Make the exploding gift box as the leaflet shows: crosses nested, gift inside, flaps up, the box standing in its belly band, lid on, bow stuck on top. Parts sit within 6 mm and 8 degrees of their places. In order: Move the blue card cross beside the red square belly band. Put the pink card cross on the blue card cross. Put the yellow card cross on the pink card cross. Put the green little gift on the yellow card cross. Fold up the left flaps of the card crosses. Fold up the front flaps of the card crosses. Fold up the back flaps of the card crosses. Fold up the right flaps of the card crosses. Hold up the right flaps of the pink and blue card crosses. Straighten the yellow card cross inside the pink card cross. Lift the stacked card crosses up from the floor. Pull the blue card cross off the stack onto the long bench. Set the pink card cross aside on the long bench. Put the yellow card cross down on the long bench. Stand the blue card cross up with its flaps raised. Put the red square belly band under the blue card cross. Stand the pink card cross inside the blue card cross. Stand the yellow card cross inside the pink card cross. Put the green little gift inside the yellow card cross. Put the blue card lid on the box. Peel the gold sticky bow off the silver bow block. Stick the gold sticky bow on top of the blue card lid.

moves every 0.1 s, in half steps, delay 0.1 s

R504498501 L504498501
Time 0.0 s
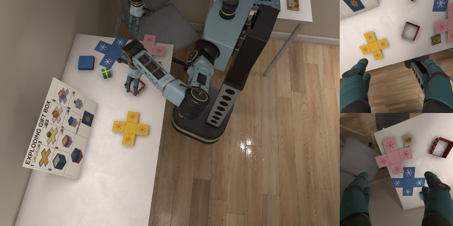C569 R466769482501600500458501409112t519434631i519566631m481566631r481434631e522744524 L469758390500600499542501591112t519566631i519434631m481434631r481566631e525703336

B501503505
B502509519
B504518537
R500500494 B505525552
B505530562
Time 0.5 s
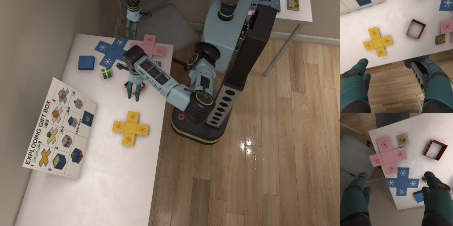C569 R461769471500600500465500406112t519434631i519566631m481566631r481434631e516744518 L471757379500600499536501593112t519566631i519434631m481434631r481566631e528703331

B505532566
B506531563
B505526553
B504518538
B502509520
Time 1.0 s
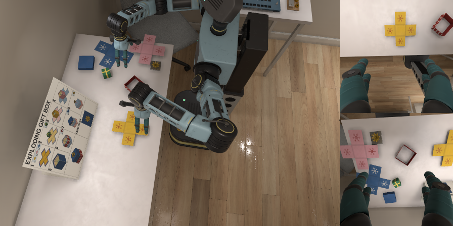C569 R449769430501600501485501401112t519434631i519566631m481566631r481434631e492744489 L478758343501600500515500599112t519566631i519434631m481434631r481566631e545703309

hold
hold
hold
hold
hold
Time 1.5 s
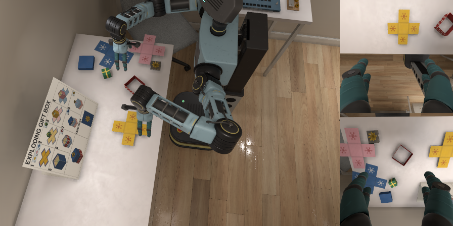C569 R449769428501600500487500401112t519434631i519566631m481566631r481434631e489744485 L480757341501600499513501599112t519566631i519434631m481434631r481566631e548703306

L501500498
hold
hold
hold
hold
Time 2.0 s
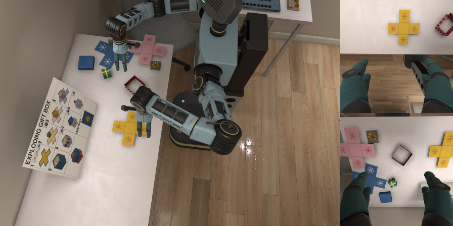C569 R449769428501600501487501401112t519434631i519566631m481566631r481434631e489744485 L479758341501600499513501599112t519566631i519434631m481434631r481566631e548703306

hold
R498506511500494500500t500508500i500492500m500492500r500508500e500494512
R492516523500486500500t500512500i500488500m500488500r500512500e499488523
R484528540500476500500t500511500i500489500m500489500r500511500e500482540
R477536550500468500500t500511499i500489499m500489499r500511499e501480549
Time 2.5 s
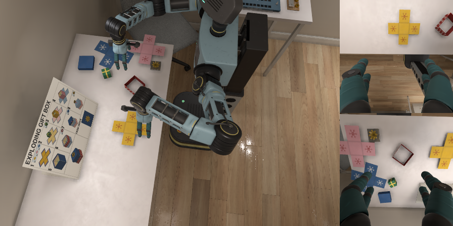C569 R448771429501600501492501400098t519444631i519557632m481557632r481443632e489743486 L479758340501600499513500599112t519566631i519434631m481434631r481566631e548703306

R474544557500462500500t500511500i500489500m500489500r500511500e504484555
R472548561500460500500t500511500i500489500m500489500r500511500
R470548564500460500500t500512500i500488500m500488500r500512500
R470548564499460502500t500512500i500489500m500489500r500511500
R472548565499458502500t500512500i500489500m500489500r500511500
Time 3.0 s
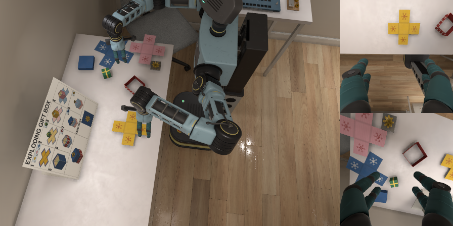C569 R441780440501600501519501402065t519461631i519541631m481541631r481459631e490742496 L479758340501600500513500599112t519566631i519434631m481434631r481566631e548703306

R473550563500458500500t500505500i500488500m500488500r500512500
R474548562500458500500t500505500i500495500m500495500r500505500
R472548561500460500500i500495500m500495500r500505500
R472548561500460500500t500505499i500495499m500495499r500505499
R471548562500460500500t500510497i500485496m500485496r500515496
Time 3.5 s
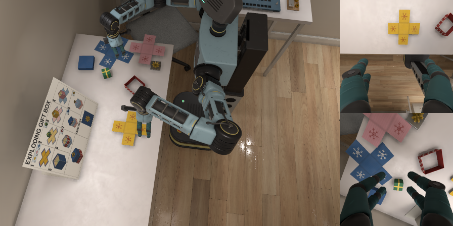C569 R435790453501600500547500412044t519471631i519530631m481530631r481470631e492745503 L479758340501600499513500599112t519566631i519434631m481434631r481566631e548703306

R471548562501460503500t500504499i500494499m500494499r500506499
R469548561501460503500t500498501i500502501m500502501r500498501
R469548561501460503500
R470548560499460502500i500505501m500505501r500495501
R472552558500460500500
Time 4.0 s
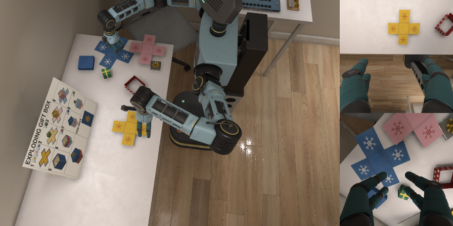C569 R428801465500600501570500429037t519473631i519526631m481526631r481474631e493748506 L479758340500600499513500599112t519566631i519434631m481434631r481566631e548703306

R473558556500458500500t500499500
R475568548502458501500
R480578542501460503500
R485578531501468503500
R490574522501478503500
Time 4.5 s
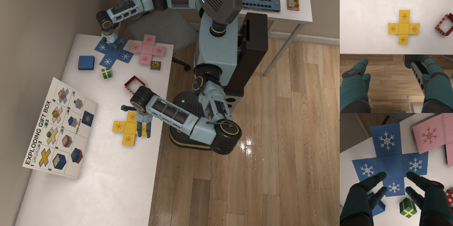C569 R423814475501600500588500452040t519472631i519528631m481528631r481472631e494751504 L479758340500600499513500599112t519566631i519434631m481434631r481566631e549703306

R494558513501486503500
R498542506
R502524501
hold
hold
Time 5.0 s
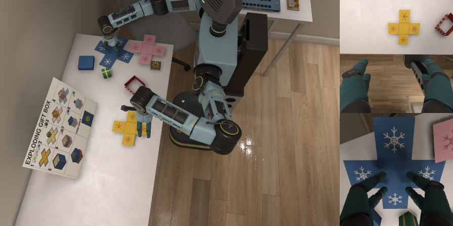C569 R421824477500600501591500459040t519472631i519528631m481528631r481472631e494755500 L479758340501600499513500599112t519566631i519434631m481434631r481566631e549703306

hold
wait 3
R505498503
hold
hold
hold
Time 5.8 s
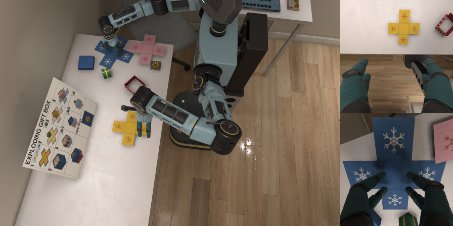C569 R421825477499600501591501459040t519472631i519528631m481528631r481472631e494756500 L479758340501600499513500599112t519566631i519434631m481434631r481566631e548703306

hold
R503504499
R503508499
R502512501
R503514502
hold
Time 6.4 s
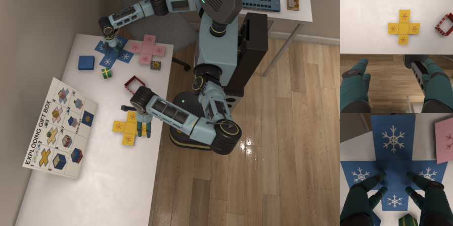C569 R421826477500600501591501459040t519472631i519528631m481528631r481472631e494756500 L479758340501600499513500599112t519566631i519434631m481434631r481566631e548703306

hold
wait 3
R502500501
R502502501
R502504501
hold
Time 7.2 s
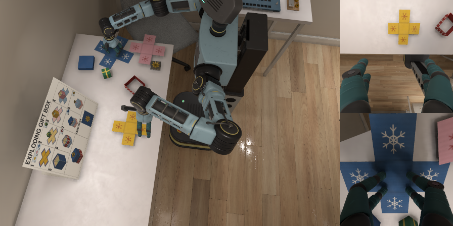C569 R421827477499600501591501459040t519472631i519528631m481528631r481472631e494757499 L479758340501600499513500599112t519566631i519434631m481434631r481566631e548703306

R503502502
R503502502
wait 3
R504502505
R504502508
R508502513i500501500m500501500
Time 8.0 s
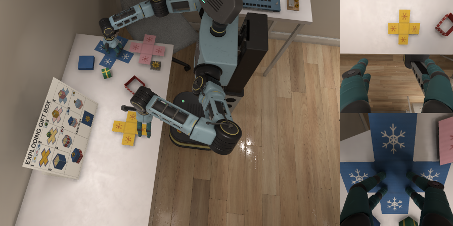C569 R421828477499600501591501459040t519472631i519528631m481528631r481472631e494757499 L479758340501600499513500599112t519566631i519434631m481434631r481566631e548703306

R510502518
R513504523
R515504529
R516502530
R515504532
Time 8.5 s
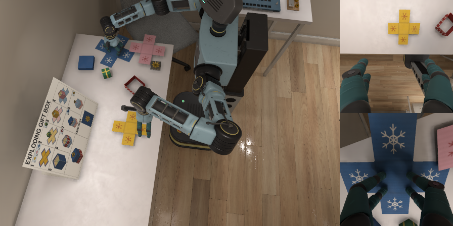C569 R423828480499600501591501459040t519472631i519528631m481528631r481472631e495757503 L479758340501600500513500599112t519566631i519434631m481434631r481566631e548703306

R515504532
R516504530
R518504531
R517504533
R516504530m500500501
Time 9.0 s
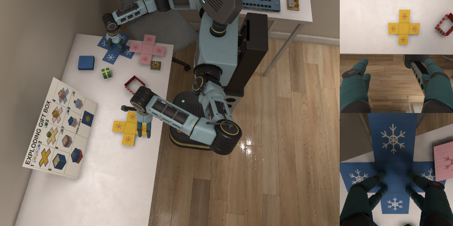C569 R425828486499600501591501459040t519472631i519528631m481528631r481472631e498758509 L479758340501600500513500599112t519566631i519434631m481434631r481566631e548703306

R515504529i500501501
R513504523
R512504522
R509504515
R508504513
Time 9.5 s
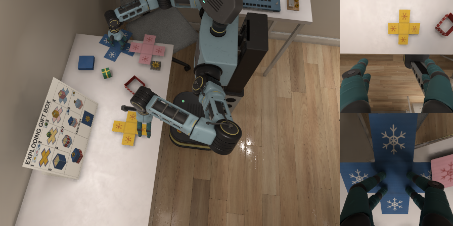C569 R428828490499600500591501459040t519472631i519528631m481528631r481472631e500758514 L479758340501600500513500599112t519566631i519434631m481434631r481566631e548703306

R506504509
hold
Ri500500501
Ri500499500m500501500
Ri500499500
R502504504500500500500i500500499
hold
Rm500501500
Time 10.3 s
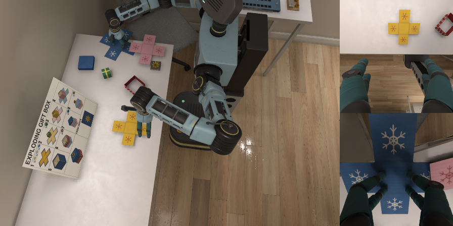C569 R428828492500600500591500459040t519472631i519528631m481528631r481472631e501758515 L479758340501600499513500599112t519566631i519434631m481434631r481566631e548703306

hold
R502492504
R504480508
R507470514
R511470524
R511476527
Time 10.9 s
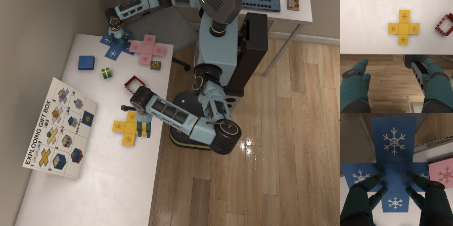C569 R428826493500600500591500459040t519472631i519528631m481528631r481472631e501758516 L479758341501600499513500599112t519566631i519434631m481434631r481566631e548703306

R508486520m500499500
hold
hold
hold
hold
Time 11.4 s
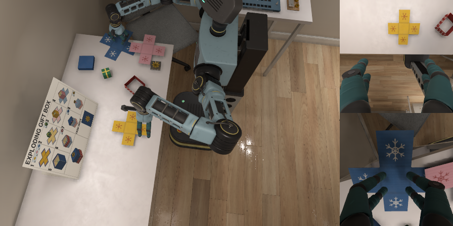C569 R429823496500600500591500459040t519472631i519528631m481528631r481472631e502757519 L479758340501600499513500599112t519566631i519434631m481434631r481566631e548703306

R506500509t500494500i500506500m500506500r500494500
R510500518t500482500i500518500m500518500r500482500
R517500533t500476500i500524501m500525500r500476500
R522500543i500519500r500480500
R525500550
R526500551
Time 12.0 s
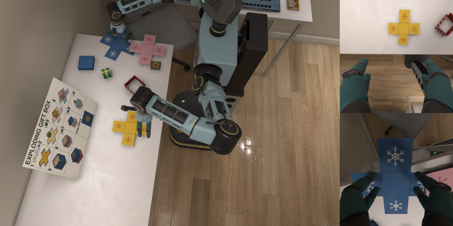C569 R431823500500600501591501459083t519450631i519548632m481549632r481452632e505757522 L479758340501600499513500599112t519566631i519434631m481434631r481566631e548703306

R525502553i500502500
R524504551
R519510544
R516514534
R512516525
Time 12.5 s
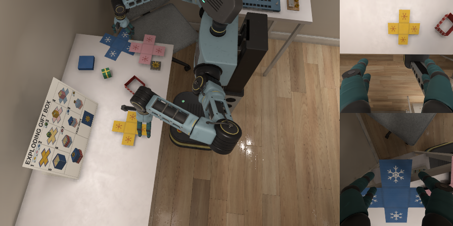C569 R436824510499600500591501459090t519447631i519553631m481553631r481447631e510757529 L479757341501600499513500599112t519566631i519434631m481434631r481566631e548703306

R510514518
hold
hold
hold
R502500501
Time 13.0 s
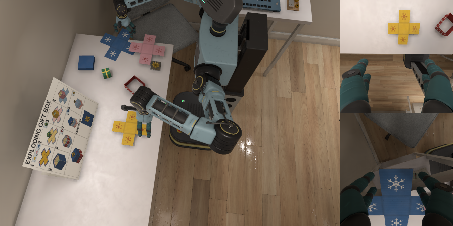C569 R437826514500600500591500459090t519447631i519553631m481553631r481447631e512757530 L479758341501600499513501599112t519566631i519434631m481434631r481566631e548703306

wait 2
R502504501
R502510501
R502514501
R503514499
R503514502
R503514502
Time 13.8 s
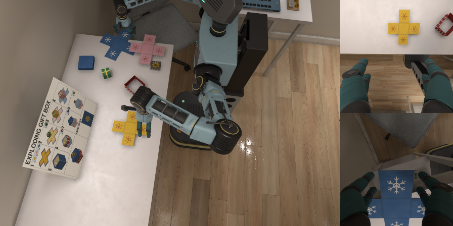C569 R437828514500600500591500459090t519447631i519553631m481553631r481447631e511758530 L479758341501600499513501599112t519566631i519434631m481434631r481566631e548703306

hold
hold
hold
hold
Rt500505500i500495500m500496500r500504500
hold
